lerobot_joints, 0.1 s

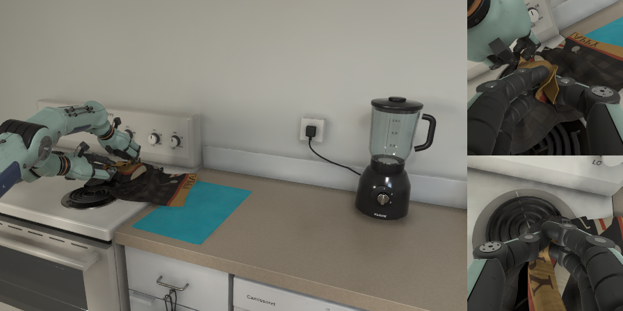R joints -21 75 -9 30 -42 47 100, 958 4 102, 70 3 -72, 11 -99 7, 0, tips 0 -5 173, 15 4 176, -15 8 177. L joints 8 61 44 104 50 -72 22, 795 -32 120, 93 -13 -34, -25 -92 -31, 0, tips 0 11 176, 15 -4 177, -15 -6 178. Torso joints 486. Camera -139 -862 569, 88 35 -32, 38 -93 1
{"right_j1.pos": -20.9, "right_j2.pos": 75.3, "right_j3.pos": -9.3, "right_j4.pos": 30.4, "right_j5.pos": -41.8, "right_j6.pos": 46.7, "right_j7.pos": 100.5, "right_grip.pos": 0, "right_thumb_x.pos": 0.0, "right_thumb_y.pos": -4.6, "right_thumb_z.pos": 173.4, "right_index_x.pos": 15.2, "right_index_y.pos": 3.7, "right_index_z.pos": 175.8, "right_middle_x.pos": -15.2, "right_middle_y.pos": 8.3, "right_middle_z.pos": 177.2, "left_j1.pos": 7.8, "left_j2.pos": 60.6, "left_j3.pos": 43.7, "left_j4.pos": 103.6, "left_j5.pos": 50.1, "left_j6.pos": -71.6, "left_j7.pos": 21.7, "left_grip.pos": 0, "left_thumb_x.pos": 0.0, "left_thumb_y.pos": 10.5, "left_thumb_z.pos": 176.2, "left_index_x.pos": 15.2, "left_index_y.pos": -3.8, "left_index_z.pos": 176.7, "left_middle_x.pos": -15.2, "left_middle_y.pos": -6.0, "left_middle_z.pos": 178.2, "t1.pos": 485.6}

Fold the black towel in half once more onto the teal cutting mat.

{"right_j1.pos": -19.8, "right_j2.pos": 75.6, "right_j3.pos": -9.2, "right_j4.pos": 30.9, "right_j5.pos": -41.9, "right_j6.pos": 44.8, "right_j7.pos": 99.4, "right_grip.pos": 0, "right_thumb_x.pos": 0.0, "right_thumb_y.pos": 10.7, "right_thumb_z.pos": 165.1, "right_index_x.pos": 15.2, "right_index_y.pos": -8.7, "right_index_z.pos": 169.6, "right_middle_x.pos": -15.2, "right_middle_y.pos": -8.0, "right_middle_z.pos": 169.1, "left_j1.pos": 3.1, "left_j2.pos": 61.6, "left_j3.pos": 40.4, "left_j4.pos": 99.3, "left_j5.pos": 49.9, "left_j6.pos": -68.4, "left_j7.pos": 12.2, "left_grip.pos": 0, "left_thumb_x.pos": 0.0, "left_thumb_y.pos": -12.5, "left_thumb_z.pos": 163.5, "left_index_x.pos": 15.2, "left_index_y.pos": 10.3, "left_index_z.pos": 169.2, "left_middle_x.pos": -15.2, "left_middle_y.pos": 13.7, "left_middle_z.pos": 168.2, "t1.pos": 485.6}
